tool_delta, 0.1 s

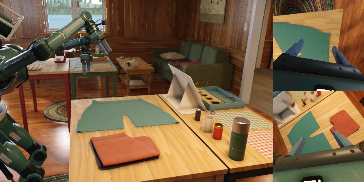R -155 222 1351, 56 83 -2, -9 4 -100, 95. L -338 415 1677, 0 100 0, 8 0 100, 95. Base. Camera 1462, 0 31 95, 100 -1 0

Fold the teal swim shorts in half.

R470511511492497513497 L496507511500500515497 B500500500
